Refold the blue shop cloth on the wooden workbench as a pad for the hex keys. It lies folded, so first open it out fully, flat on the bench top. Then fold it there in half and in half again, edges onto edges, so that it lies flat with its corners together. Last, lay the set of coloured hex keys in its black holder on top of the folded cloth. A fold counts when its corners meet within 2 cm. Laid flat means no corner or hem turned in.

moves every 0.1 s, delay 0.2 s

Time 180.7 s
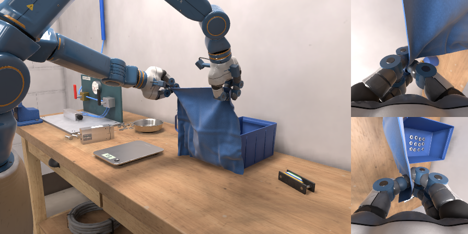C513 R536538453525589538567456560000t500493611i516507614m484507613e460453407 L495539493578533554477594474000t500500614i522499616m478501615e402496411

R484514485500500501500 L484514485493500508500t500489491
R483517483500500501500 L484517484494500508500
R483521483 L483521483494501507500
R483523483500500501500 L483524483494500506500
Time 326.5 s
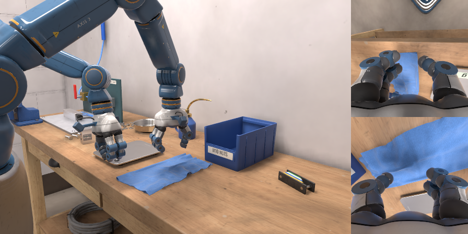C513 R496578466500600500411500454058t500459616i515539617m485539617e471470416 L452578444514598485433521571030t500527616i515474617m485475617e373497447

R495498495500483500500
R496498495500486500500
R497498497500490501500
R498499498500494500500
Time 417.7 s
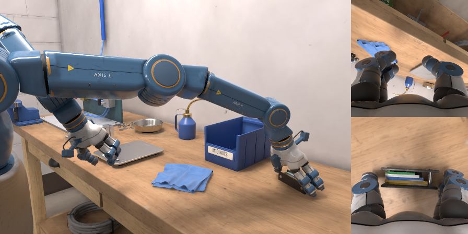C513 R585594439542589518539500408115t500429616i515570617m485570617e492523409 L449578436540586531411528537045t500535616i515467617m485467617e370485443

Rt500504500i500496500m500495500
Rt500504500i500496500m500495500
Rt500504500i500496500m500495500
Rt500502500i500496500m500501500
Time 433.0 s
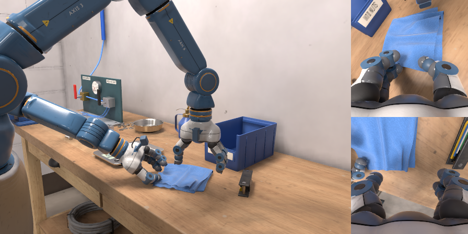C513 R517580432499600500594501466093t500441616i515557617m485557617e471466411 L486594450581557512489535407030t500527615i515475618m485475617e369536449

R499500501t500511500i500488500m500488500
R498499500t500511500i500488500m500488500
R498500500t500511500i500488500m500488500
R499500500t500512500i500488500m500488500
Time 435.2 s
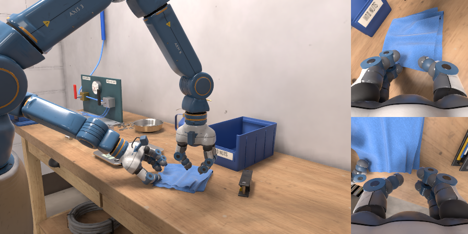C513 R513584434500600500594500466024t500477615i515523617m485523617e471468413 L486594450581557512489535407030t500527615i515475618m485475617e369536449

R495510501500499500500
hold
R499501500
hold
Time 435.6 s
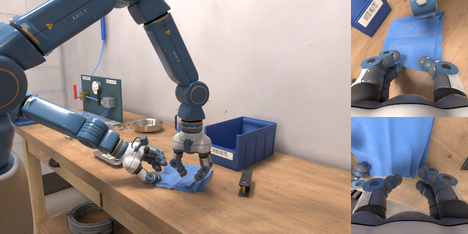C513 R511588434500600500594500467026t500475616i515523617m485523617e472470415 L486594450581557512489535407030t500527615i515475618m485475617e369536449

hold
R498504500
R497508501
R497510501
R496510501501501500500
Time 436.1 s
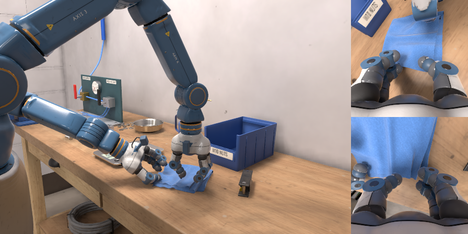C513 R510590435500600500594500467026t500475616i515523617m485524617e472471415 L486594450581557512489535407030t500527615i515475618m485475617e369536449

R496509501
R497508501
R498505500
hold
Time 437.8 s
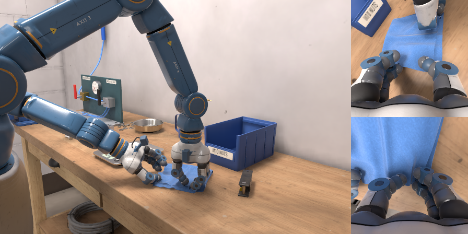C513 R511595435500600501594500466010t500483615i515516617m485516617e474474416 L486594450581557512489535407030t500527615i515475618m485475617e369536449

Rt500505500i500494502m500493501
Rt500505500i500492500m500493499
Rt500505500m500494498
Rt500505500
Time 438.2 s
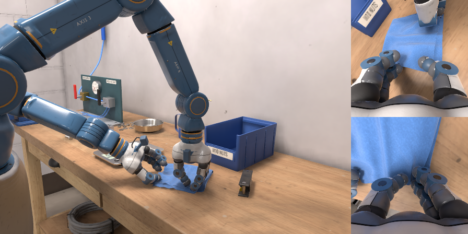C513 R511595434500600501594500466002t500488616i515512620m485511620e475474416 L486594450581557512489535407030t500527615i515475618m485475617e369536449

Rt500505500i500496498
Rt500505500m500498499
hold
hold
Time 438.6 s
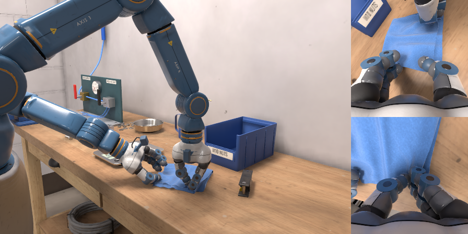C513 R511595434500600501594500466000t500492617i515507619m485507619e474474416 L486594450581557512489535407030t500527615i515475618m485475617e369536449

Rt500506496
Rt500512491i500492496m500492496
R500498499t500517486i500487492m500486492
R501496499i499486492
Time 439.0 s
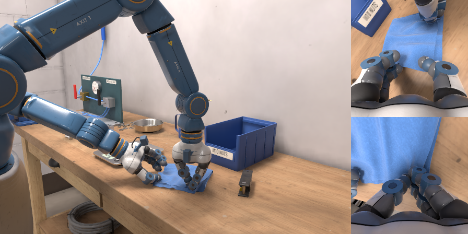C513 R511595434500600501594500466000t500497615i516507619m484508619e474474416 L486594450581557512489535407030t500527615i515475618m485475617e369536449

R501495499t500513490
R501495499m502489493
R501495500i497488492m503488492
R501495500
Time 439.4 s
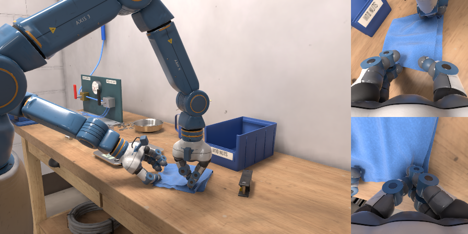C513 R512593434500600501594500466000t500502612i518502617m482502617e474473415 L486594450581557512489535407030t500527615i515475618m485475617e369536449

R501495499
R501495499
R501496499
R500498500
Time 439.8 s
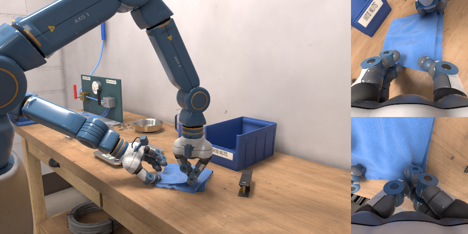C513 R512591434500600501594500466000t500503612i518500616m481500616e473472415 L486594450581557512489535407030t500527615i515475618m485475617e369536449

Ri497491494
hold
hold
R500498500
R500496500
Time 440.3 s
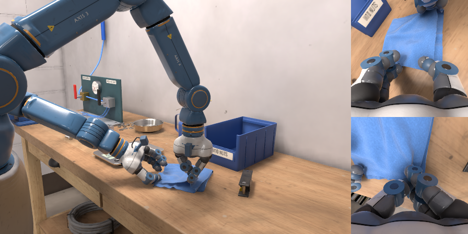C513 R512590434500600500594500466000t500503612i519500616m481500616e473472415 L486594450581557512489535407030t500527615i515475618m485475617e369536449

R500496500
R500496501
R500496501
R500496501
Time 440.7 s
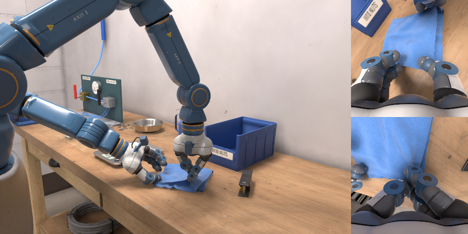C513 R512589434500600500594500466000t500503612i519500615m481500616e473471414 L486594450581557512489535407030t500527615i515475618m485475617e369536449

hold
hold
hold
R499497500
R498495501
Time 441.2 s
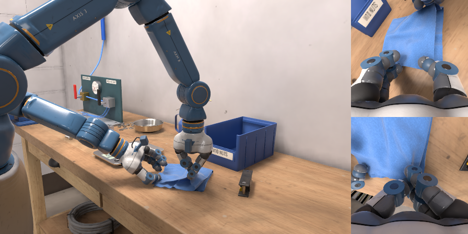C513 R512588435500600501594500466000t500503612i519500615m481500616e472470414 L486594450581557512489535407030t500527615i515475618m485475617e369536449

R497494502
R497494502
R498494502
R498494502t500509492
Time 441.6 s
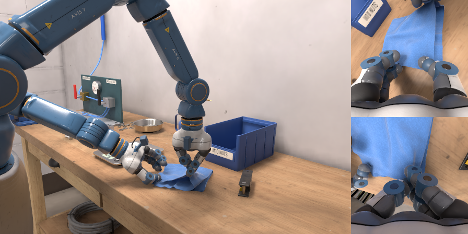C513 R511585436500600501594500466000t500503612i519500615m481500616e471468414 L486594450581557512489535407030t500527615i515475618m485475617e369536449

R498494502
R498495502
R499497501t500489504i496506503m503506503
hold
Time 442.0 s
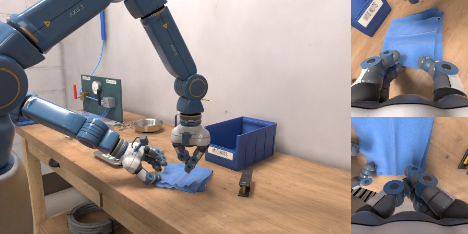C513 R510583436500600501594500466000t500503611i519500615m481500615e469467414 L486594450581557512489535407030t500527615i515475618m485475617e369536449

hold
Rt500498500i496500500m504500500
Rt500501499i497499500m503497499
Rt500499501i497502501m503500500
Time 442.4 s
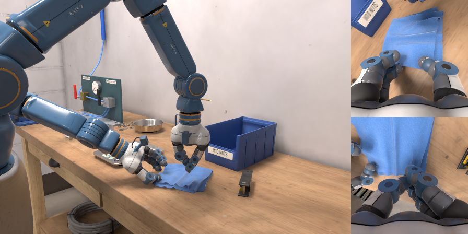C513 R510583437500600501594500466000t500497613i518500616m482503617e469466414 L486594450581557512489535407030t500527615i515475618m485475617e369536449

Rt500497502i497504502m503501501
Ri497504502m502502501
Rt500497502i497504502
Rt500497502
hold
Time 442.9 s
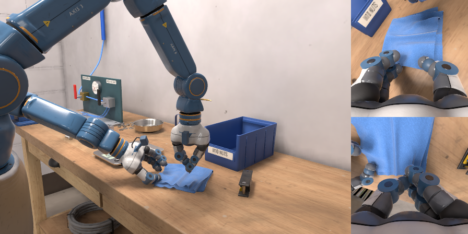C513 R510583437500600500594500466000t500496613i518502616m482504618e469466414 L486594450581557512489535407030t500527615i515475618m485475617e369536449

Rt500498501
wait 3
Ri498500501
hold
hold
Rt500497502i498501501m503503502
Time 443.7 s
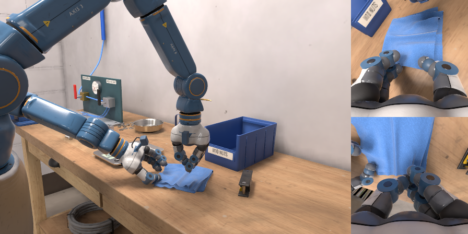C513 R510583437500600500594500466000t500495614i517505618m482503617e469466414 L486594450581557512489535407030t500527615i515475618m485475617e369536449

hold
hold
Rm502502501
Rt500501499i498498499m502499499
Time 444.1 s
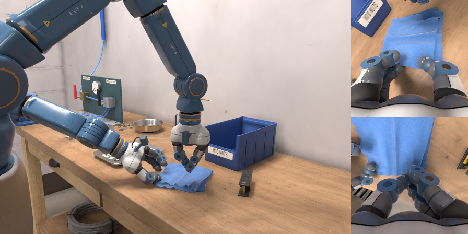C513 R510583437500600500594500466000t500493615i517505618m483505618e469466414 L486594450581557512489535407030t500527615i515475618m485475617e369536449

R502500498499500498500t500500499i499499500m501499500
R506502491498500495500t500493501i499506502m501506502
R510505485497500492500t500483503i499514501m501514501
R513507482496500490500t500481501i499518499m501518499
R514507482496500490500i499517498m500517499
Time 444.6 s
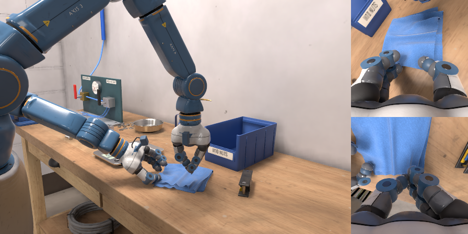C513 R512584434505600498594494466000t500490615i516507619m484507619e468466415 L486594450581557512489535407030t500527615i515475618m485475617e369536449

R510507486497500492500m500512499
R506509491498499494500m500508500
R502510496
R500509499
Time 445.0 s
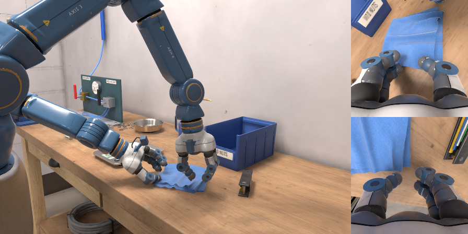C513 R517587427519598493592480467026t500474616i515522617m485522617e468469419 L486594450581557512489535407030t500527615i515475618m485475617e369536449

hold
R500501500
hold
hold
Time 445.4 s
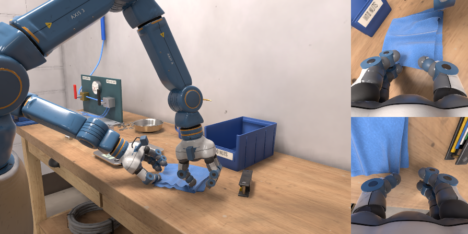C513 R517590427520598493592479467030t500473616i515525618m485525618e468470420 L486594450581557512489535407030t500527615i515475618m485475617e369536449

R500502500
R500503500
R500504499
R500504499
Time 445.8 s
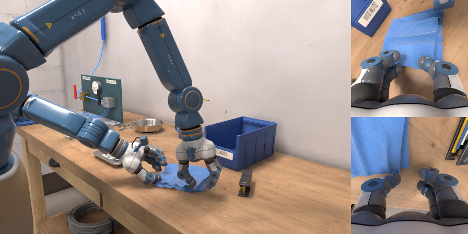C513 R517591427520598493592479467030t500473616i515525618m485526618e469471420 L486594450581557512489535407030t500527615i515475618m485475617e369536449

R501504499
R501504499
R500504499
R500503499
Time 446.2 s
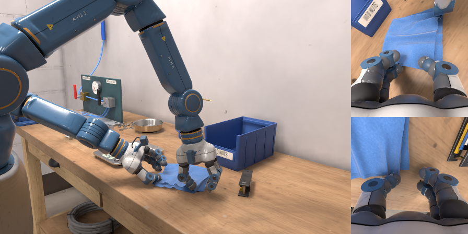C513 R518593426520598493592479467030t500473616i515525618m485526618e470473421 L486594450581557512489535407030t500527615i515475618m485475617e369536449

R500502500
hold
hold
hold
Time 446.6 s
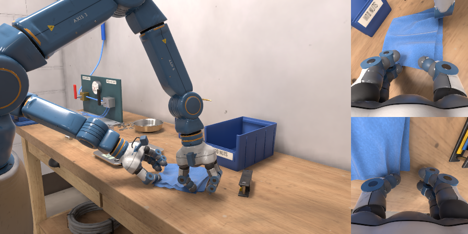C513 R518594426520598493592479467030t500473616i515525618m485526618e470473421 L486594450581557512489535407030t500527615i515475618m485475617e369536449

hold
R500501499
hold
R500501500
hold
R501500500
R503500499
R503501499
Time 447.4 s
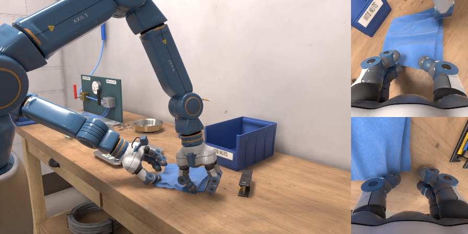C513 R518594426520598493592479467030t500473616i515525618m485526618e470474421 L486594450581557512489535407030t500527615i515475618m485475617e369536449

R503501499
R503500499
R503500499
R503500499
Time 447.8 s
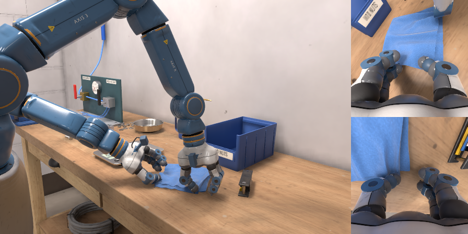C513 R519594426520598493592479467030t500473616i515525618m485526618e471474420 L486594450581557512489535407030t500527615i515475618m485475617e369536449

hold
R501500500
R501500500
hold
hold
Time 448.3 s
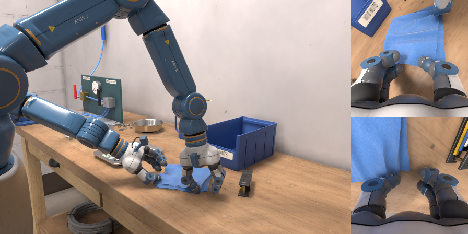C513 R520594426520598493592479467030t500473616i515525618m485526618e471474420 L486594450581557512489535407030t500527615i515475618m485475617e369536449

Rt500499501
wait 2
L503499498
Rt500499500 L507498497
L507499497
L506501498
L503502499
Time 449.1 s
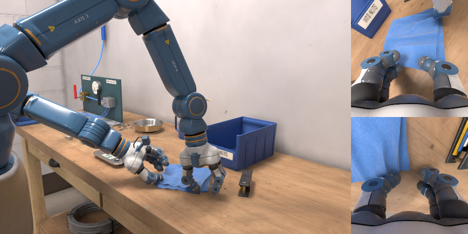C513 R520594426520598493592479467030t500473616i515525618m485526618e471474420 L488594449581557512489535407030t500527615i515475618m485475617e371536448

L501502500
L500502500
L500502499t500500501
hold
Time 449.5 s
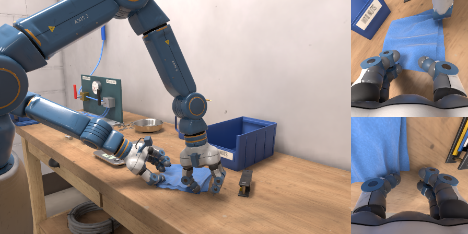C513 R520594426520598493592479467030t500473616i515525618m485526618e471474420 L489595449581557512489535407029t500527615i515475618m485475617e372536447

Lt500501501
hold
Lt500502501
hold
hold
Lt500502501
hold
Lt500503501
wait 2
R500501500
hold
R501501500
R503501500
R504501499
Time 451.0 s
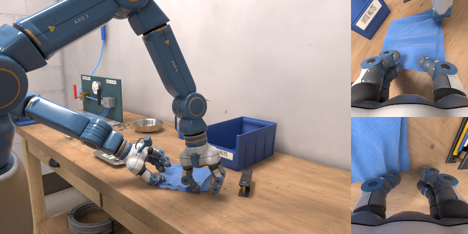C513 R520594426520598493592479467030t500473616i515525618m485526618e472475420 L489595449581557512490535407029t500526616i515475618m485475617e372536448

R503501499 Lt500503500
R503501499
R504501499
Lt500503501
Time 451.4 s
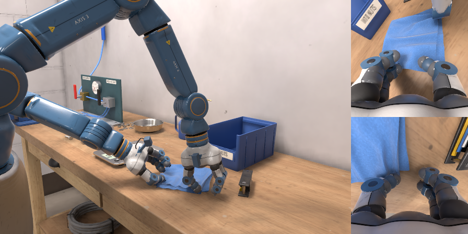C513 R521594426520598493592479468030t500473616i515525618m485526618e472475420 L489595449581557512490535407030t500527616i515475618m485475617e372536447

hold
hold
Rt500501500
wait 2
R501496500
R500490500500501500500 Lt500503502
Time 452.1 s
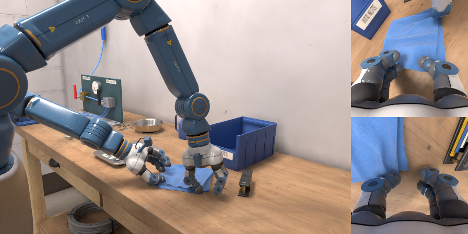C513 R522594426520598493592479467030t500473616i515525618m485526618e472475420 L489595449581557512490535407030t500527616i515475618m485475617e372536447

R499486500501501503500
R498484500502500506500
R498481500503500508500
R496478501504500510500
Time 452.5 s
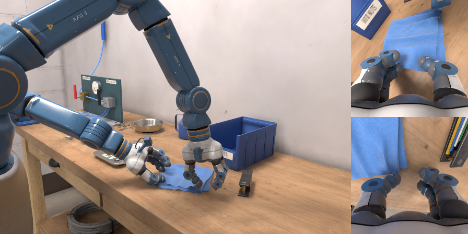C513 R521589426515599494593484467030t500473616i515525618m485526618e472471416 L489594449581557512490535407030t500527616i515475618m485475617e372536448

R496480502504500510500 Lt500503501
R497484501503500508500
R499491501501500505500
hold
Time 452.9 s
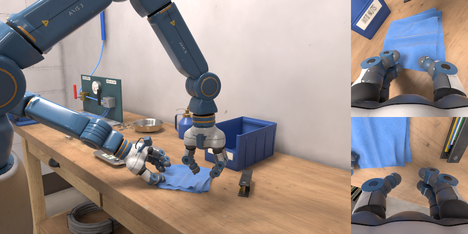C513 R520580427502600500594498466029t500474616i515525618m485526618e473466408 L489594449581557512490535407030t500527616i515475618m485475617e372536448

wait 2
Lt500502500
hold
L500500500
L500494500
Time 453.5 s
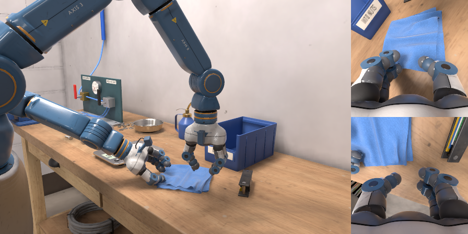C513 R520580427500600500594500466029t500474616i515525618m485526618e473466408 L489594449581557512490535407030t500527616i515475618m485475617e372536448

L497490499
L492489499t500501500
L486489499t500499500
L481489499
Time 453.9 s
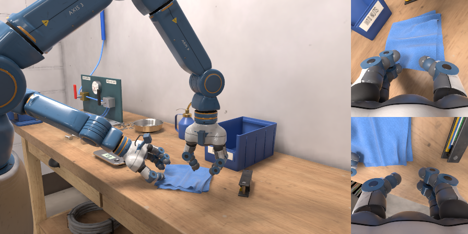C513 R520580427500600500594500466029t500474616i515525618m485526618e473467408 L487591449581557512489535407032t500529616i515475618m485475617e370534449

L480490499t500498500
L482492498
L488495499
Le495502502
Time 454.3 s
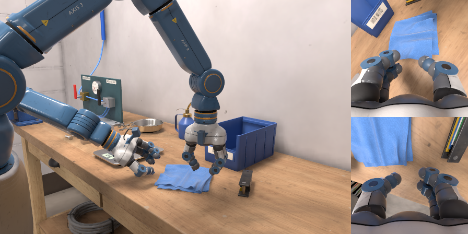C513 R520580427500600500594500466029t500474616i515525618m485526618e473467408 L479587449581557512490535407030t500527616i515475618m485475617e362532454

hold
hold
L500499499
R500500502 L500499498502502501500t500505500i500495500m500495501
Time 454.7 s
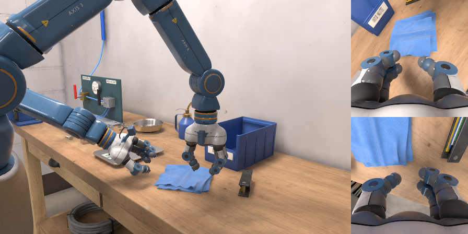C513 R520580427500600500594500466029t500474616i515525618m485526618e473467408 L478586449581557512490535407030t500527616i515475618m485475617e361532455

R499500506 L500499496505504503500t500508500i500492500m500492501
R499500511500500499500 L500499494507507505500m500492500
R499501515 L501498492510510506500
R498501518500499499500 L501498492512511507500
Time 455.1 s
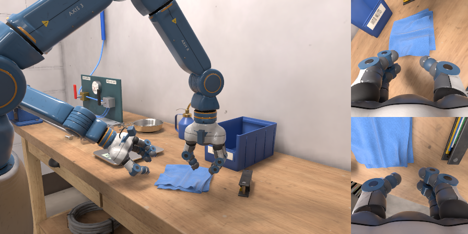C513 R520580430501600500594499466029t500474616i515525618m485526618e472467409 L478586447580560511482541410041t500533616i515469618m485469618e363527455

R498500521499499498500 L500498491512511507500
R498500522499499498500 L500498491511511507500
R498500523500499498500 L500498491511511507500e516474490
R498501523500499498500 L501498491512511507500i500500499e514476489
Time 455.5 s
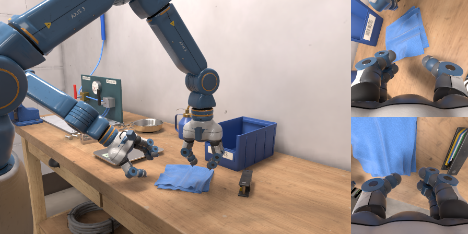C513 R519580439503600499594497467029t500474616i515525618m485526618e471469415 L478585443575566509463553424046t500535616i515467618m485466617e369515452

R498501523500499498500 L501498491512511507500
R498500523499499498500 L500498491512511508500
R498499523499499498500 L500498491512511508500
R497501521500499498500 L500498491511511507500
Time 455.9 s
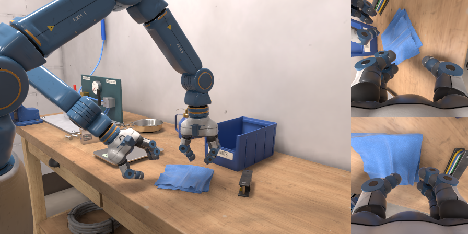C513 R518580449506600498595494469029t500474616i515525618m485526618e468472421 L478585439569572510445561443046t500535616i515467617m485466617e376504446

R496502519500499498500 L501498491511511507500
R493502515500499498500 L501498491512511507500
R489503511499499498500 L500498491512511507500e513484481
R486505507499499497500 L500498491512510507500e512488482
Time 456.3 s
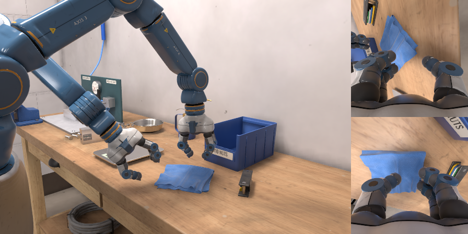C513 R516581458509600498595491470029t500474616i515525618m485526618e466474426 L478584436563577512430563465046t500535616i515467617m485466617e384494436

R484506506499498497500 L500498492512510507500
R484506505499498497500 L503499494512511507500
R485505505500498497500 L508500499512511507500
R487506505500499497500 L512501503511511507500
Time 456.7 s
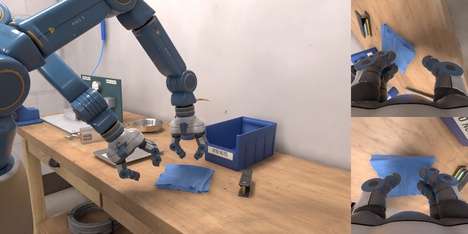C513 R510584461513599496595486473029t500474616i515525618m485526618e461473430 L479583432557580516420559489046t500535616i515467617m485466617e389490428

R491506503499499498500 L515501506511511507500
R494506502 L516502508512511507500
R497506501 L515502508512511507500
R499506500 L515502507512511507500
